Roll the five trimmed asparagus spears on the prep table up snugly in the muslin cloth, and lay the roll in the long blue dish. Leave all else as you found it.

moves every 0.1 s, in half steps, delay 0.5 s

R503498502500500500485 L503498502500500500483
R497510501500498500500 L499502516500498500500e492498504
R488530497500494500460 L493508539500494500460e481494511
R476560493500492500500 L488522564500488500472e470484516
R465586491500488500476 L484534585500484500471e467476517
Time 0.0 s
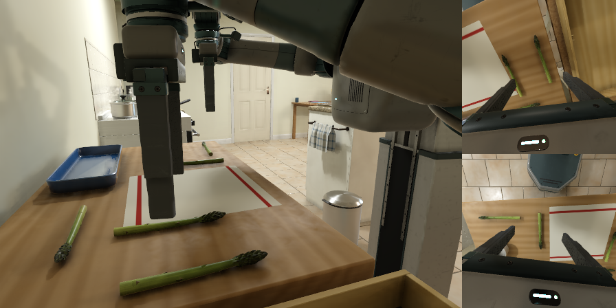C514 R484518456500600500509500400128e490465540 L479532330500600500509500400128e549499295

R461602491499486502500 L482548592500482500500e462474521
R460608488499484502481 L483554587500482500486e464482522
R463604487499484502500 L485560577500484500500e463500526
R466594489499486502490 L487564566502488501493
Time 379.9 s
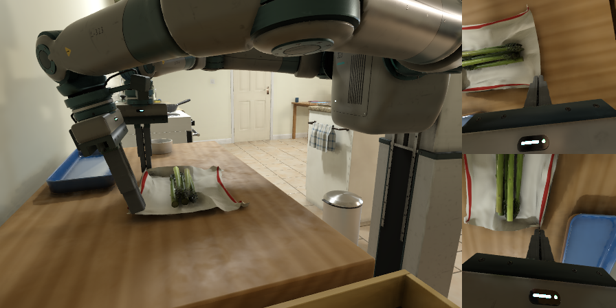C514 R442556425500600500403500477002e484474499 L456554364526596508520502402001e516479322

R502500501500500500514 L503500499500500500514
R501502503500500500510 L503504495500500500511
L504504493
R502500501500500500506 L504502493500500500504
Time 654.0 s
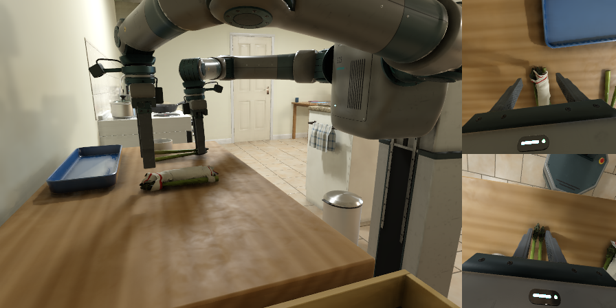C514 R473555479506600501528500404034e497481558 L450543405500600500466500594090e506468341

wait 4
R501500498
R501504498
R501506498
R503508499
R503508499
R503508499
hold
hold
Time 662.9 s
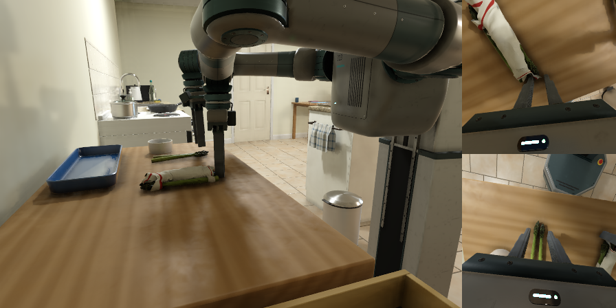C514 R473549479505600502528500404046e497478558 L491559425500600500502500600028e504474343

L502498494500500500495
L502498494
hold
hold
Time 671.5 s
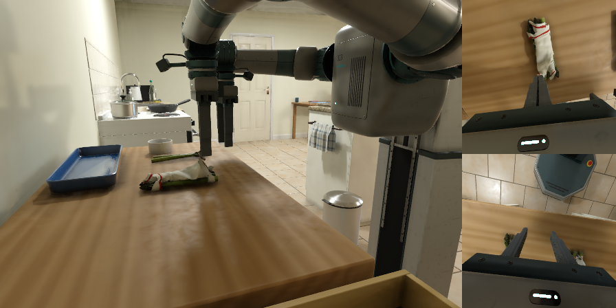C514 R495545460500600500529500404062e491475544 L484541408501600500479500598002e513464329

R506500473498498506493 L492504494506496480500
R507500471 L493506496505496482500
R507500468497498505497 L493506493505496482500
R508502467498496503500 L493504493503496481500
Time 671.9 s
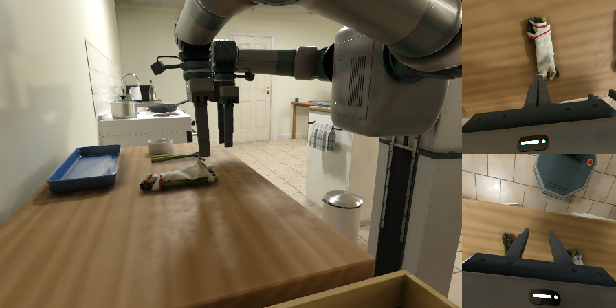C514 R495545458499600500529500404055e490474542 L483541408506600502478500598002e513465329

R506502466498496503496 L493504493504496479500
R504504462498496506500 L494504494504496479500
R502506458498496506495 L493504496506496480500
R501508452498496506500 L493502496505496482500
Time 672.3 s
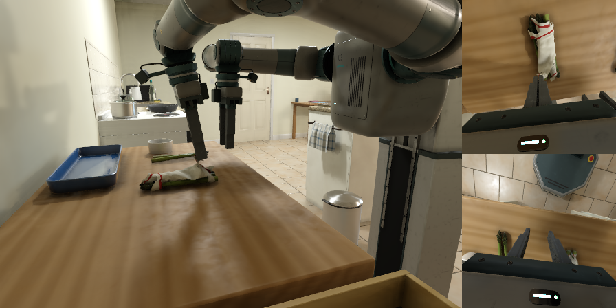C514 R496546453496600499530501405048e489474538 L481542407518598506476499597002e512468330

R499510447498496506496 L492502497505496482500
R495512446498496506500
R492512447498496506496 L498500499502498494500
R488510453498496506500
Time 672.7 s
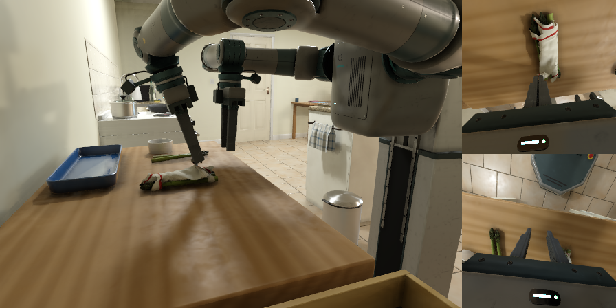C514 R496546447494600498532500405041e487474532 L480543405530595509473499596002e510472332

R486510460498496506500
R485510468
R485510476
R483508482
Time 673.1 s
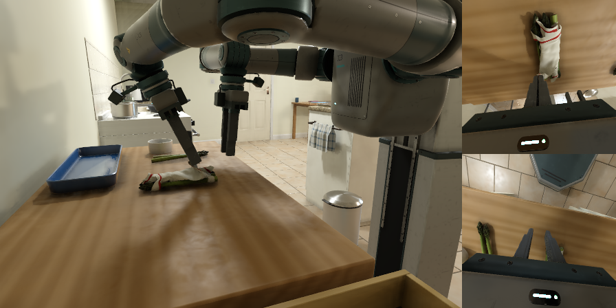C514 R496548439491600497534501406032e485475523 L478544405540591513471499596002e509475334

R482508483499500502503
R481508485499500502503
R483506486499500502495e499502490 L503498502
R487504491 Le496500507
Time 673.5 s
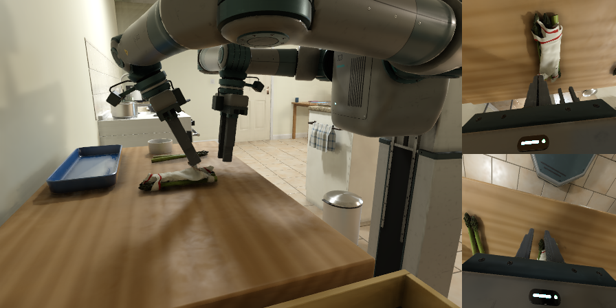C514 R494550431488599497536501407028e484477516 L478544404540591513471499596002e509475334

R493500496
hold
hold
hold
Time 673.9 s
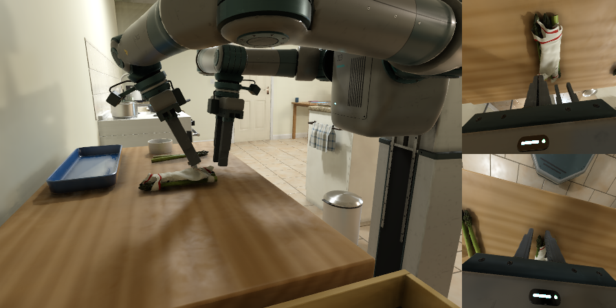C514 R491552428487599496537501407031e484478513 L478544404540591513471499596002e509475334

hold
hold
L502498501
hold
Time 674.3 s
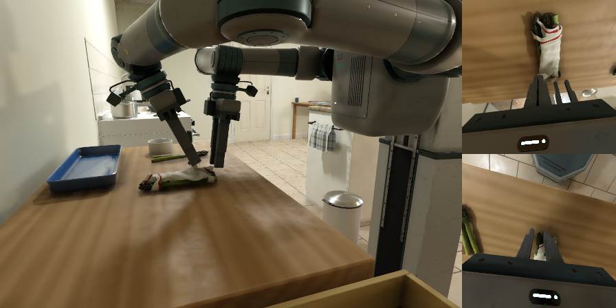C514 R489553427487599496537501407026e484477512 L478544405540591513471499596002e509475334

R502498504 L501498503498500499500
hold
hold
hold
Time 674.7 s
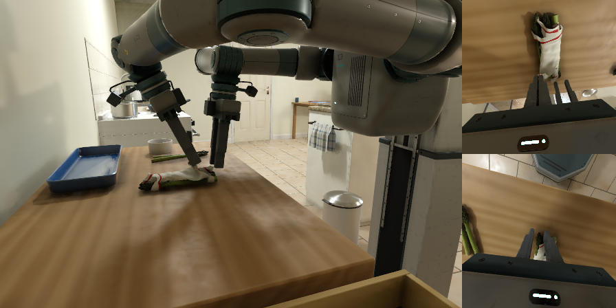C514 R489553427487599496537501407026e484477512 L478544405540591513471499596002e509475334

hold
hold
hold
hold
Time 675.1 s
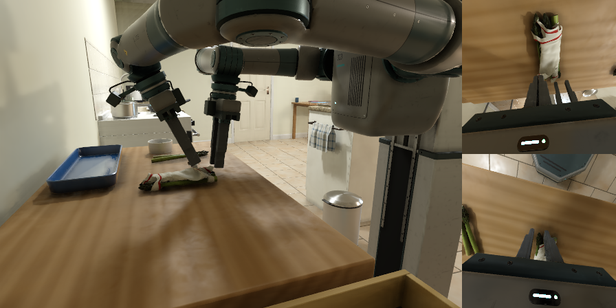C514 R489553427487599496537501407026e484477513 L478544405541591512471500596002e509475334

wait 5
R503508502
R502516504
R504522505
R504520505
R502516504
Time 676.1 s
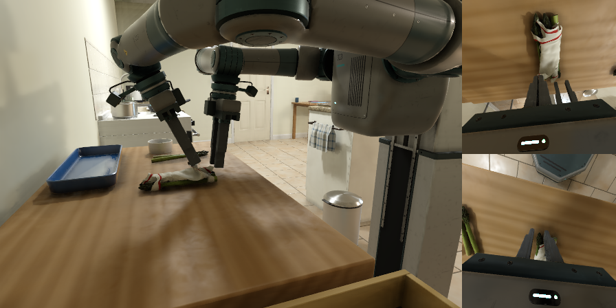C514 R489553427487599496537501407026e484477513 L478544405541591512471500596002e508475335

R503512502
R502506501
R502502501
R497500501
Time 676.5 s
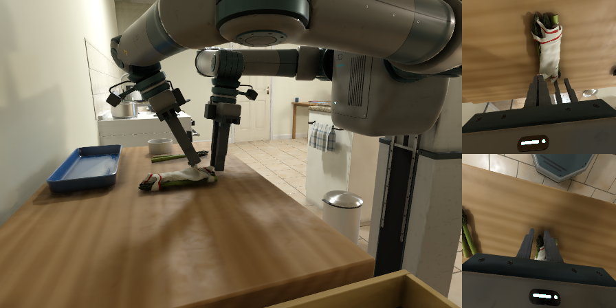C514 R489556427487599496537501407026e484479513 L478544405541591512471500596002e508475335

R494498501
R493498500
R491498499
R489498498
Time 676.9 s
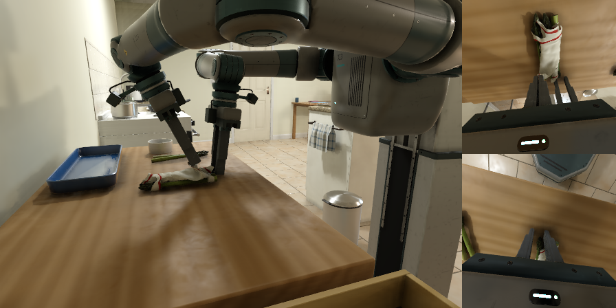C514 R489558428487599496537501407026e484480513 L478544405541591512471500596002e508475335

R488500497
R486498496
R483498496
R488498497
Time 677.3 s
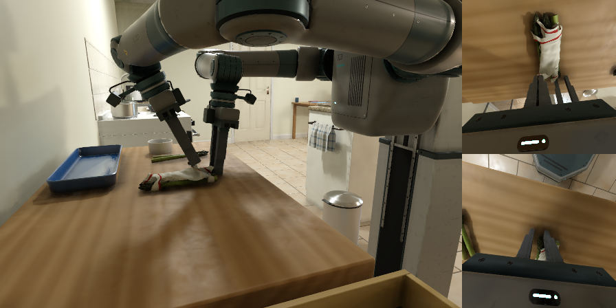C514 R488558428487599496536501407026e484481513 L478544405541591512471500596002e508475335

hold
hold
hold
hold
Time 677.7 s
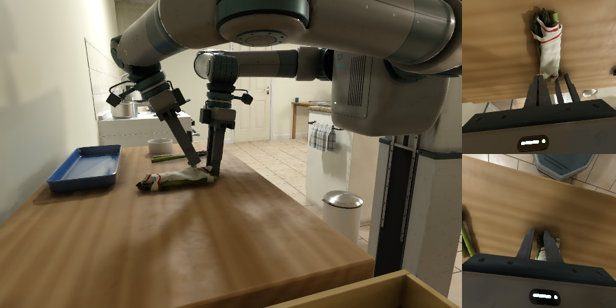C514 R485558427487599496537501407026e484481513 L478544405541591512471500596002e508475335

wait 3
R502498501500500500497
hold
R503498499500500500497
hold
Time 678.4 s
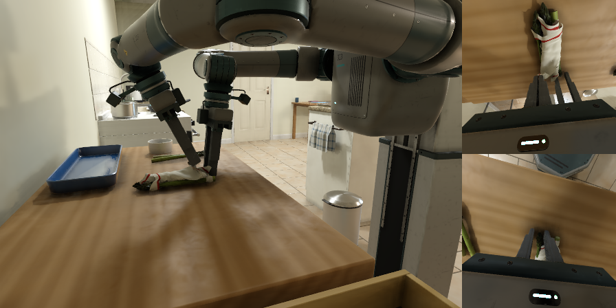C514 R484558426487599496537501407026e484481513 L478544405541591512471500596002e508475335

R502498501500500500497
R502498501
R502498501500500500497
hold
R502498501500500500497
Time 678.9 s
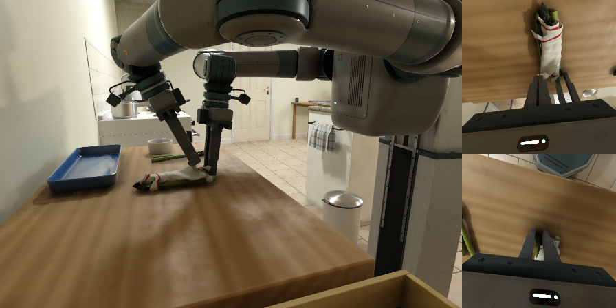C514 R484558426487599496537501407020e484481512 L478544405541591512471500596002e508475335

hold
R502498501500500500497
hold
hold
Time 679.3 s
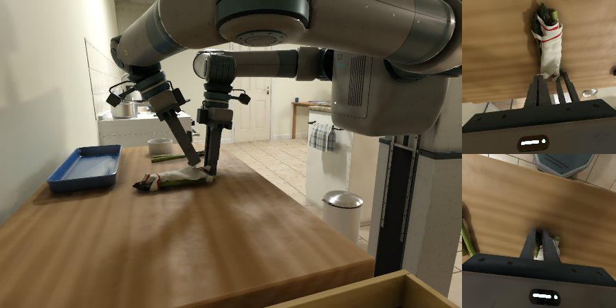C514 R484558426487599496537501407018e484481512 L478544405541591512471500596002e508475335

hold
hold
hold
hold
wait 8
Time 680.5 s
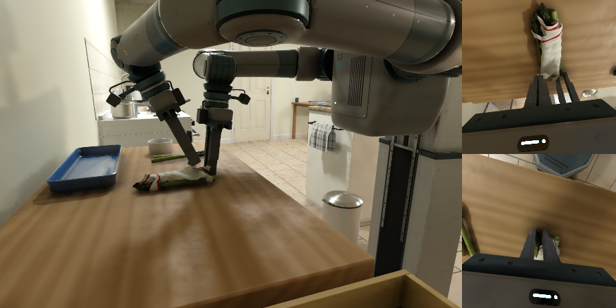C514 R484558426487599496537501407018e484481512 L478544405541591512471500596002e508475335

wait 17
R508498503
R513498506
R516498508
R518498509
R519498508
R519498508
R519498508
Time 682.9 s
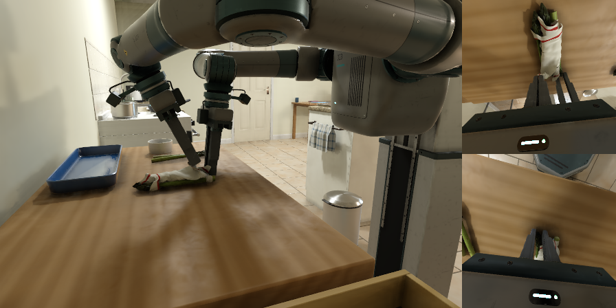C514 R484558426487599496537501407018e484481512 L478544405541591512471500596002e508475335

R519498508
R519498508
R518498509
R518498509
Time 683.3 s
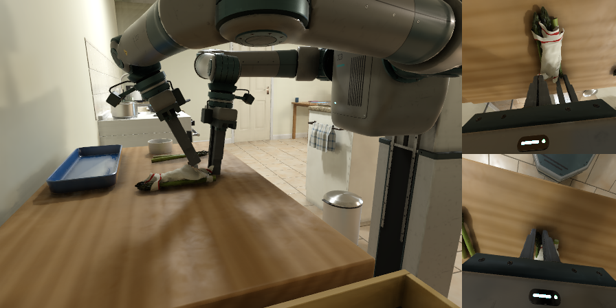C514 R487558427487599496537501407018e484481513 L478544405541591512471500596002e508475335

R518498509
R518498509
R518498509
R518496509
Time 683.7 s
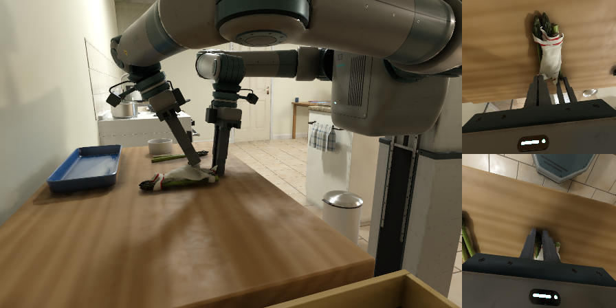C514 R490558429487599496536501407018e484481514 L478544405541591512471500596002e508475335

R519496508
R519498508
R521498509
R521500509
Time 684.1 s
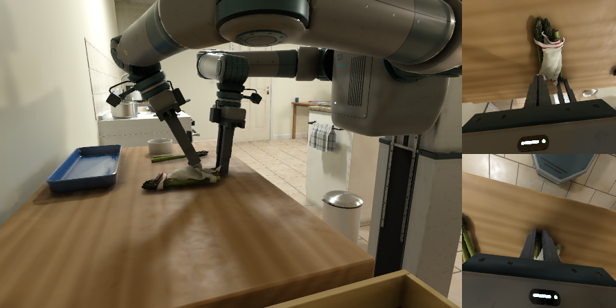C514 R492558430487599496537501407018e484481515 L478544405541591512471500596002e508475335

R519498508
hold
hold
hold
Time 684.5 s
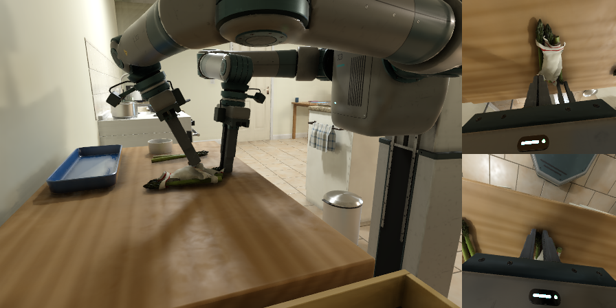C514 R495558431487599496537501407018e484481515 L478544405541591512471500596002e508475335

hold
hold
hold
hold
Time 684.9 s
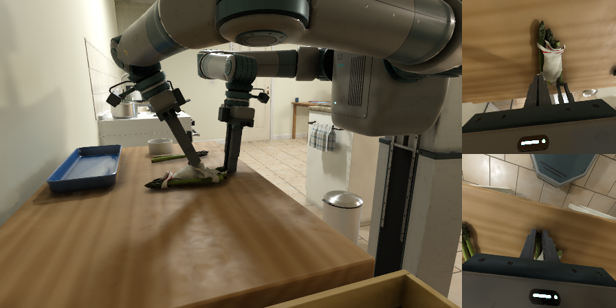C514 R498558432487599496537501407018e484481516 L478544405541591512471500596002e508475335

hold
hold
hold
hold
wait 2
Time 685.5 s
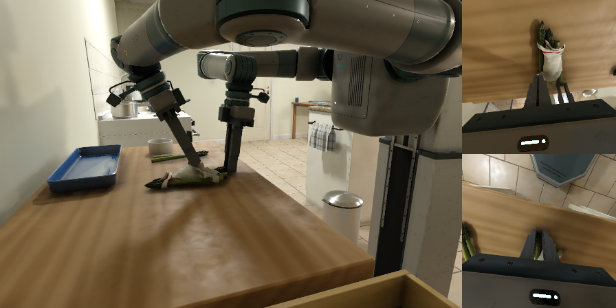C514 R498558432487599496537501407018e484481516 L478544405541591512471500596002e508475335

hold
hold
hold
hold
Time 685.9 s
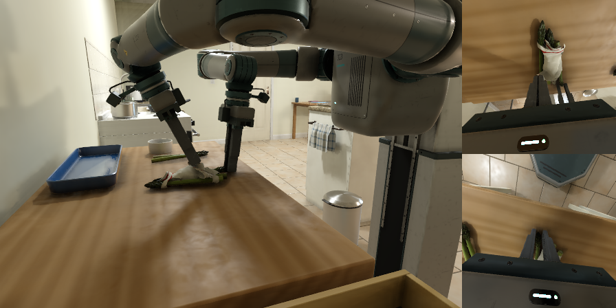C514 R498558432487599496537501407018e484481516 L478544405541591512471500596002e508475335

hold
hold
hold
hold
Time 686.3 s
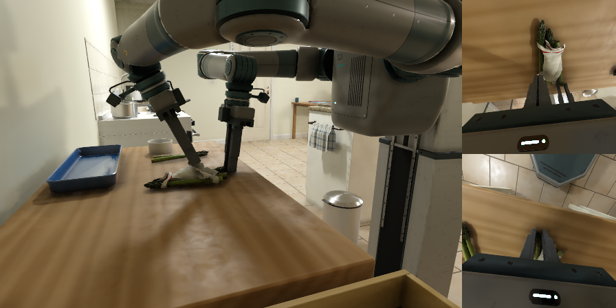C514 R498558432487599496537501407018e484481516 L478544405541591512471500596002e508475335

hold
hold
hold
L496500499
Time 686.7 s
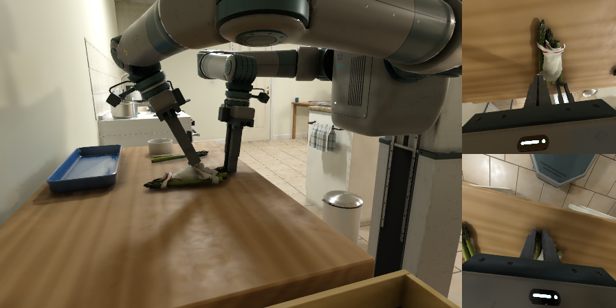C514 R498558432487599496537501407018e484481516 L478544405541591512471500596002e508475335

L491500499
L487500498
L484500499501500503500
L484500499
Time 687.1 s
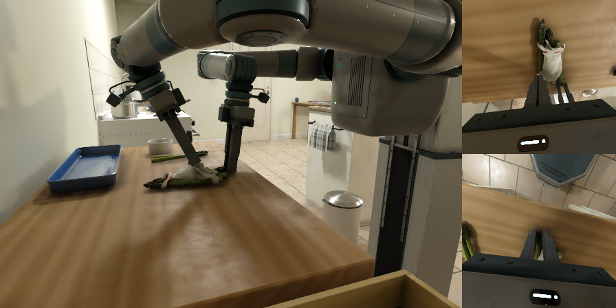C514 R498558432487599496537501407018e484481516 L478544405541591512471500596002e508475335

L484500499499500504500
L484500499
L484500499
L484500499499500502500
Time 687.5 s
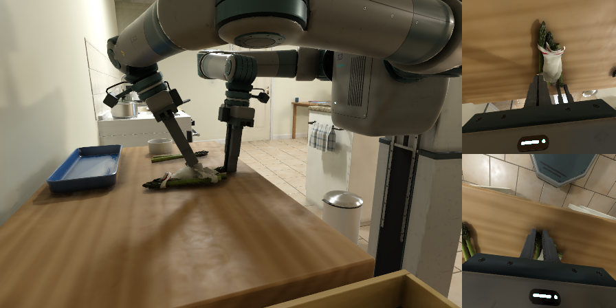C514 R498558432487599496537501407018e484481516 L476545404541590512471500596002e508475335

L484500499
L484500499498500503500
L484500499e494494516
L483498496
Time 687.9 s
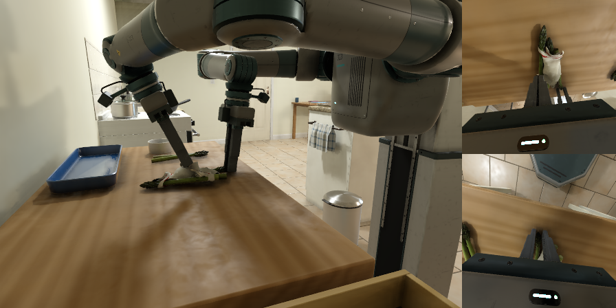C514 R498558432487599496536501407018e484481516 L473545404539591512471500596002e508476336

L483498496
R502498501500500500497 L485498497501500503500
L485500497
L485500497
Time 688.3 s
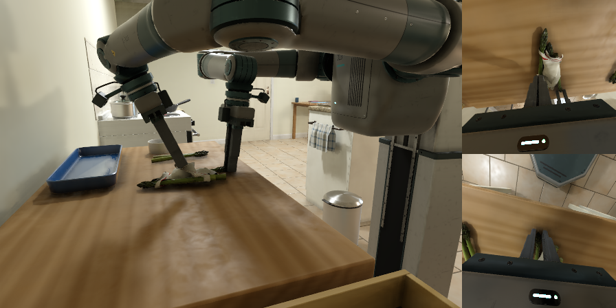C514 R498558432487599496536501407018e484481516 L470545404538592512471500596002e507476338

L485500497499500502500
L484500499
L484500499498500503500
L484500499
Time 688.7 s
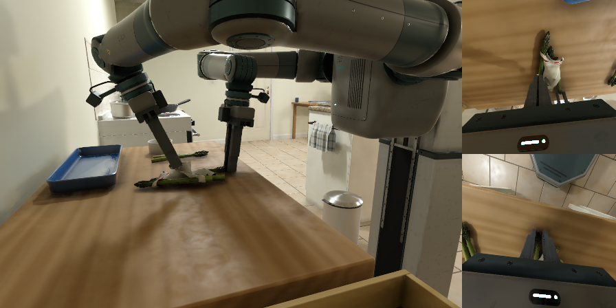C514 R498558432487599496536501407018e484481516 L467545403537592511471500596002e506475339

R503498502500498500497 L482500498
L482500498501500503500
L484502499
L485502497499498504500
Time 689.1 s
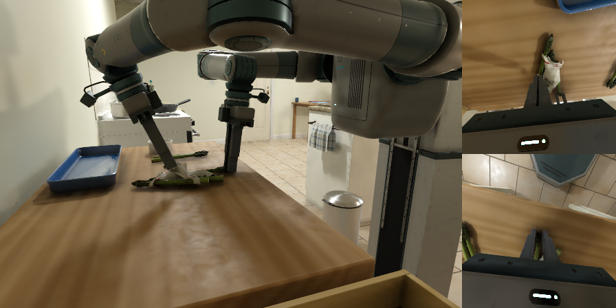C514 R498558432487599496536501407018e484481516 L464546402537592511471500596002e505475341

L485502497
L485500497
L484500499499500502500
L484500499
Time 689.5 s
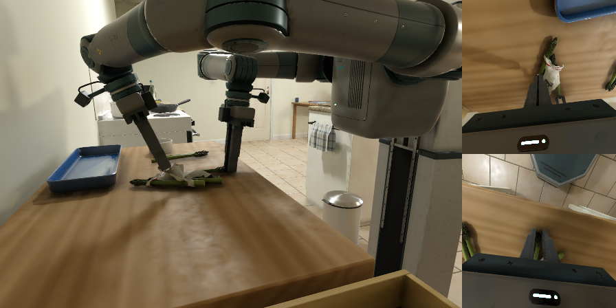C514 R498558432487599496537501407018e484481516 L461546402536593511471500596002e504476343

L483500501
L484500499498500503500
R503498499500500500497 L484498499
hold
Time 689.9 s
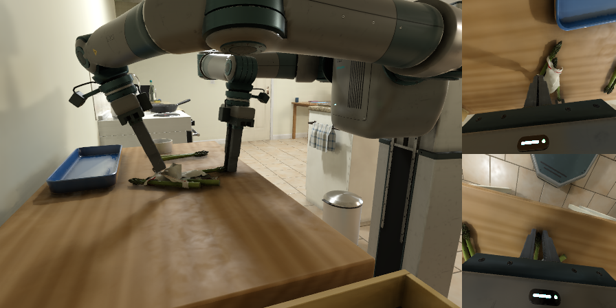C514 R498558432487599496537501407018e484481516 L458547401534593511470500596002e504476344

hold
hold
L502498501
hold
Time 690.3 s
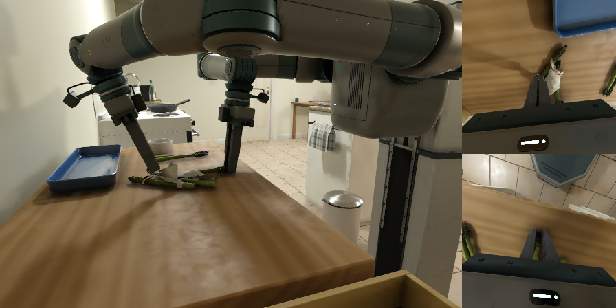C514 R498558432487599496537501407018e484481516 L455547401534594510471500596002e503477346

hold
hold
hold
hold
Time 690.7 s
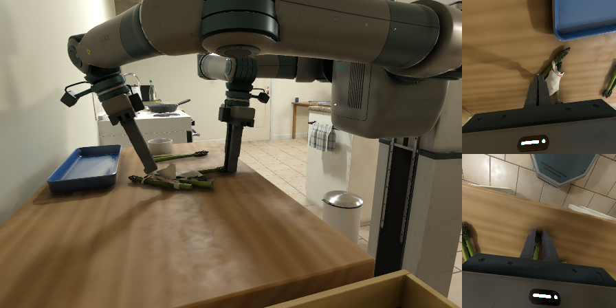C514 R498558432487599496537501407017e484481516 L453547401533594510471500596002e503477347

hold
hold
hold
hold
hold
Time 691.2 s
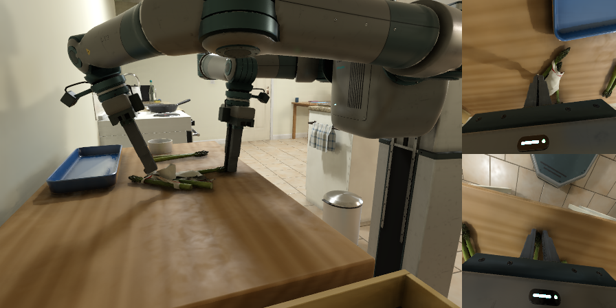C514 R498558432487599496537501407017e484481516 L453547401533594510471500596002e502477347

hold
hold
hold
hold
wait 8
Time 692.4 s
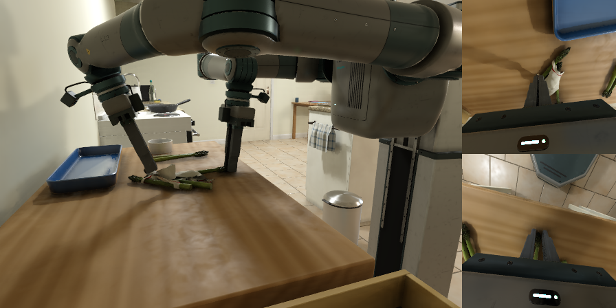C514 R498558432487599496537501407017e484481516 L453547401533594510471500596002e502477347

hold
R508498503
R513498506
R516498508
R516498508
R517498507
R517498507
R517498507
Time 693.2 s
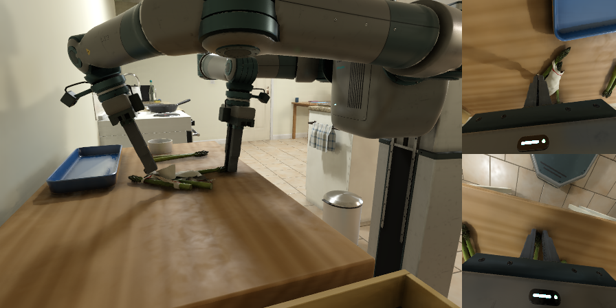C514 R498558432487599496537501407017e484481516 L453547401533594510471500596002e502477347

R517498507
R517498507
R517498507
R517498507
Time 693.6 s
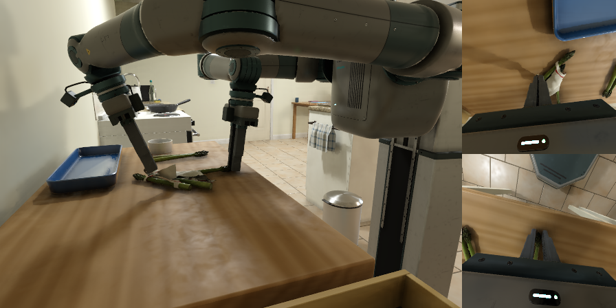C514 R501558434487599496537501407017e484481516 L453547401533594510471500596002e502477347

R517496507
R519496508
R519496508
R519498508
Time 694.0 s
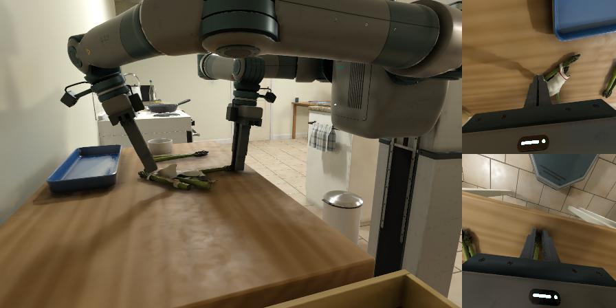C514 R503557435487599496537501407017e484481516 L453547401533594510471500596002e502477347

R517498507
R517498507
R517496507
R519496508
